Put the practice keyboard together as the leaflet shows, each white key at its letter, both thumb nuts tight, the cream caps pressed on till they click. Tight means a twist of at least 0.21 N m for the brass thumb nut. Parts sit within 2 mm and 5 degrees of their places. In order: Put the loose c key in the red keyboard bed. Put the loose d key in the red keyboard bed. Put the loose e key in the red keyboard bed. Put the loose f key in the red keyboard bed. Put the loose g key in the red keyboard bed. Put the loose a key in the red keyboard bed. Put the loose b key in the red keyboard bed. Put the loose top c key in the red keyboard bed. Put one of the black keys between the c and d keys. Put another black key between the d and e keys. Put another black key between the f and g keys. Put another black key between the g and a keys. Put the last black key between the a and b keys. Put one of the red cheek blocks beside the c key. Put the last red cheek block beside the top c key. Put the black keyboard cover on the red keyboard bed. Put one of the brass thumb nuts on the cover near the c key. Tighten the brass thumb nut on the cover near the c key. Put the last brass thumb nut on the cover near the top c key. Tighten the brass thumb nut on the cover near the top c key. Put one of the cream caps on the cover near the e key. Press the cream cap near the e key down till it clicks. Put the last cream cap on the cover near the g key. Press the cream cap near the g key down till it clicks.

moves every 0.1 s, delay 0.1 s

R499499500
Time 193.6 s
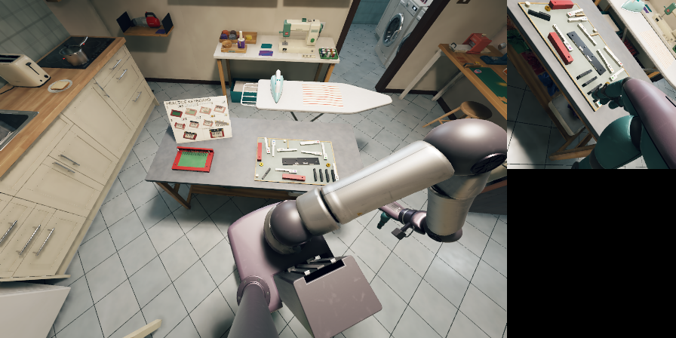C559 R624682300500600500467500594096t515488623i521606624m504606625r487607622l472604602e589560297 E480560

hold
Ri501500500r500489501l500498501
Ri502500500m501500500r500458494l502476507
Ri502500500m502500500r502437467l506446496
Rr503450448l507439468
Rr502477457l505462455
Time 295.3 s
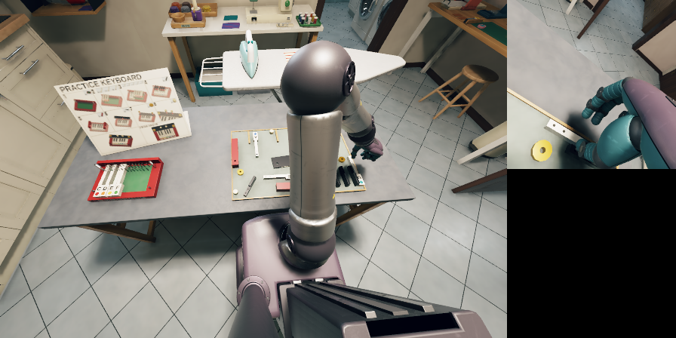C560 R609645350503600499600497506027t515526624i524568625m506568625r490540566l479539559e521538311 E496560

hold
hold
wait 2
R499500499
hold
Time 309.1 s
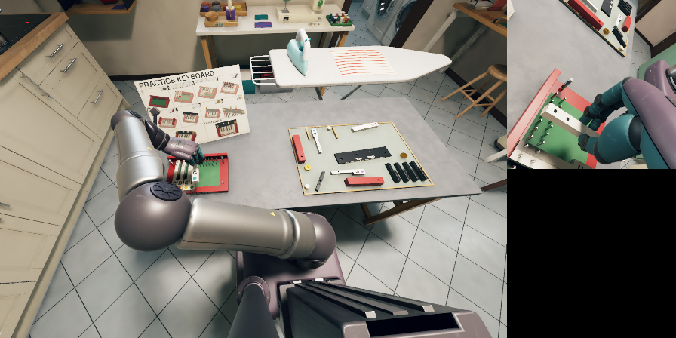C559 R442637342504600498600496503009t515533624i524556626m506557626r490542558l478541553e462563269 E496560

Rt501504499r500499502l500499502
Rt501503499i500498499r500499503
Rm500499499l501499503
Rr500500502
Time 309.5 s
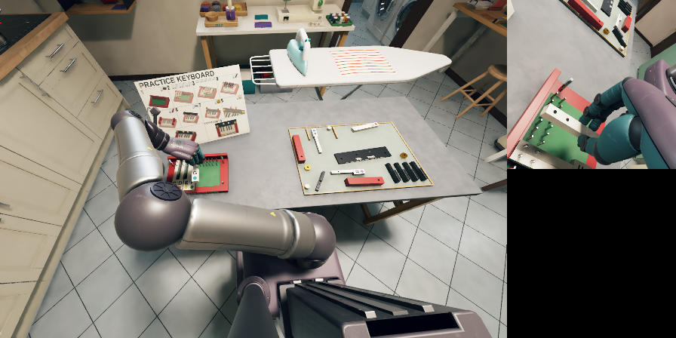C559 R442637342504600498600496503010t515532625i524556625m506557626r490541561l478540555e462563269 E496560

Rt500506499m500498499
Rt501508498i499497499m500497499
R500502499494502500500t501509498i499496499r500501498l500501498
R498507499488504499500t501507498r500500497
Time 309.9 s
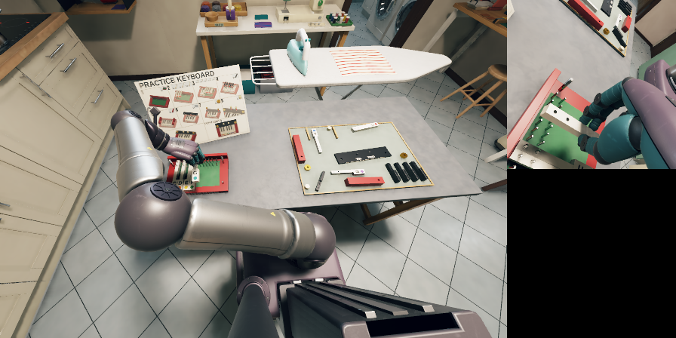C559 R442637342504600496600496503009t515533624i524556626m507558626r490541561l479540555e462563270 E496560

R498514500486504499500i499496499r500500497
R498520500489503500500t500505499l500500499
R500523499i499497499m500498499
R500523499t500504499r500500501
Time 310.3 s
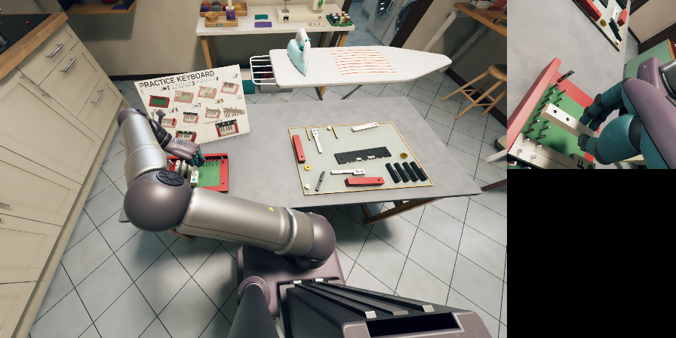C560 R441642341504598483600496500009t515532625i524556626m507557626r490541559l478541553e460567277 E496560

R501517499t501504499i500498499l501500501
Rr500500502l501499502
Rt501503499r500500502
R501500499t501504499l500499502
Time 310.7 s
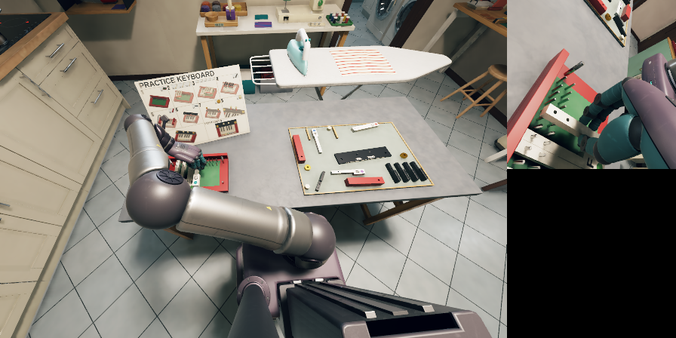C560 R441647341504598483600496500010t515532625i524556625m507557626r490541560l479540555e459569278 E496560

Rt501505498
Rt501507498i499497499
R501500499t501508498m499497499r500500499l500501499
R501502499499501499500t501509498i499496499r500500498l500501498
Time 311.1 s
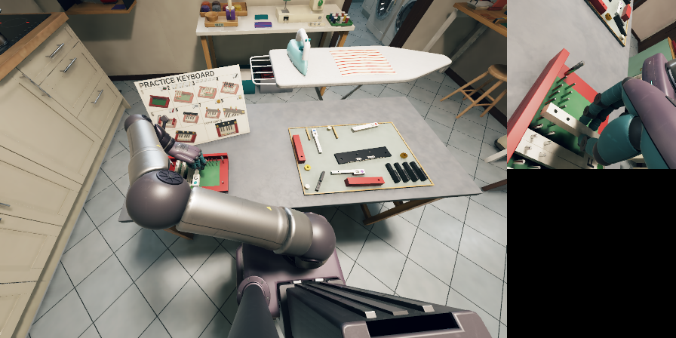C560 R441647341504598483600496500009t515533624i524556625m507557626r490541561l479540556e459569278 E496560

R501504499498501499500t501510497i499495498m499496498r500500497
R501504499t501509498m500496498l501501498
R501504500t500507498r500501497l500501498
R501503500i499496499l500501498
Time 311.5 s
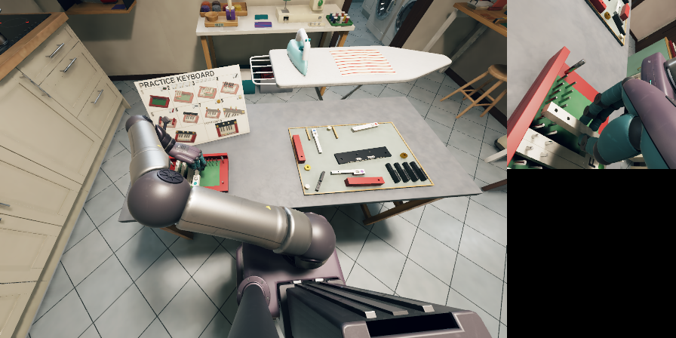C560 R441648341505598481600495499009t515533624i524556625m506557626r490541558l479541553e458570279 E496560

R501503500
Rm500497499
R501500499t501507498
hold
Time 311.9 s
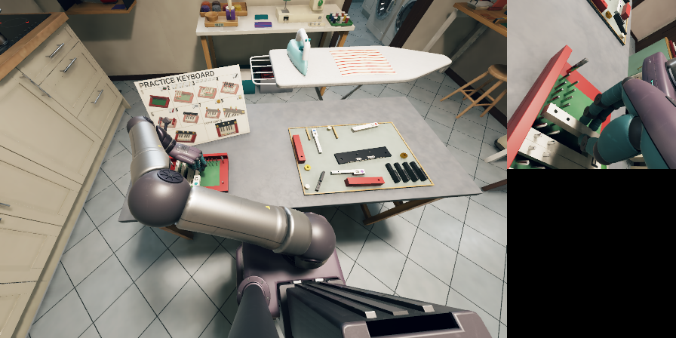C560 R441649341505598481600495499009t515533624i524556626m507557626r490542557l478542552e458571279 E496560

Rt501506499r499500501
Rl501499501
Ri499497499
R501501499501499499500t500505499m500498499r500500501
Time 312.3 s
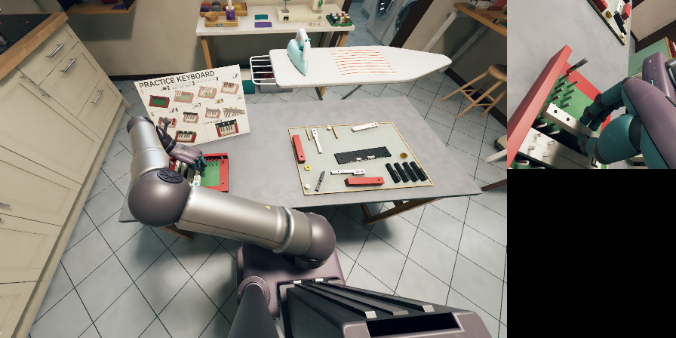C560 R441649341505598481600495499009t515533625i524556626m507557626r490542558l479541553e458571279 E496560

R501504499502497497500t500504499r500500502l500500501
R501506499t500503499i500498499r500499502l500500502
R500507499501499498500r500499503l500499503
R500506499501501499500m499499499
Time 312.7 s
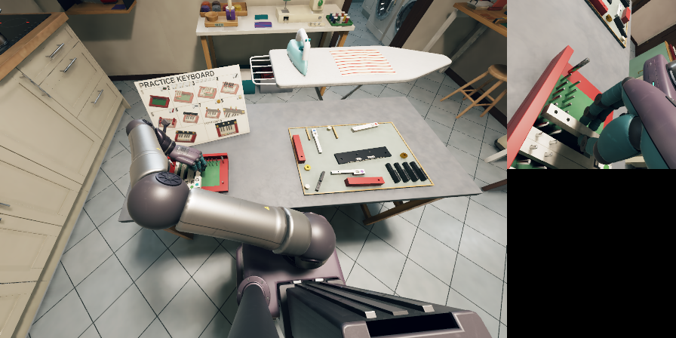C559 R441651341508598483600492501010t515532625i524556625m507557626r490541560l478540555e457572278 E496560

R500506498501502499500t501505499m499498499r500500502
Rt501507498
Rr500500499l501500499
R499500499500499501500t500502500i500499500m500499500r500500499l500500499
